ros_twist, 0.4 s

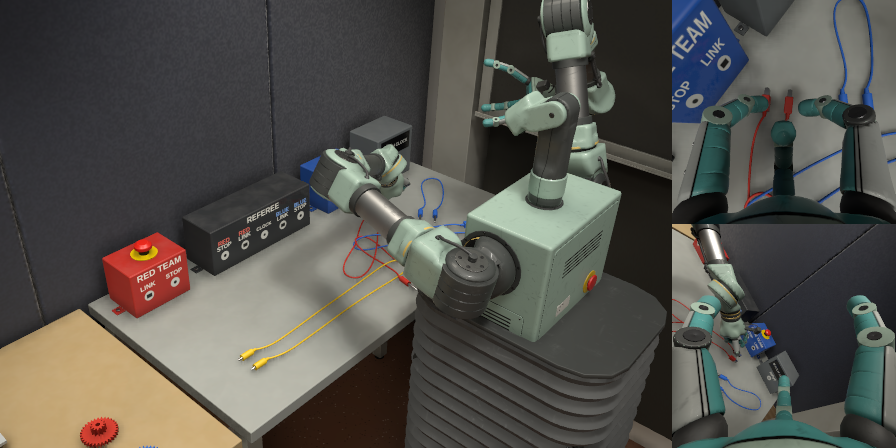R 347 -312 386, 83 56 -7, 54 -76 36, 142, tips 0 -82 147, 71 41 147, -71 41 147. L 571 -224 69, 41 -53 -74, -51 -81 29, 35, tips 0 27 140, 25 -15 147, 18 10 95. Base. Camera -476 1109 1027, 58 -63 -53, -73 -68 1

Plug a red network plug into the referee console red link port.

right_twist: {linear: {x: 0.000, y: 0.000, z: 0.000}, angular: {x: 0.00, y: 0.00, z: 0.00}}
right_gripper: {position: 0.142}
right_thumb: {thumb_x: 0.000, thumb_y: 0.000, thumb_z: 0.000}
right_index: {index_x: 0.000, index_y: 0.000, index_z: 0.000}
right_middle: {middle_x: 0.000, middle_y: 0.000, middle_z: 0.000}
left_twist: {linear: {x: 0.052, y: 0.032, z: -0.013}, angular: {x: 0.09, y: -0.17, z: 0.05}}
left_gripper: {position: 0.035}
left_thumb: {thumb_x: 0.000, thumb_y: 0.000, thumb_z: 0.000}
left_index: {index_x: 0.000, index_y: 0.000, index_z: 0.000}
left_middle: {middle_x: 0.000, middle_y: 0.000, middle_z: 0.000}
cmd_vel: {linear: {x: 0.000, y: 0.000}, angular: {z: 0.000}}
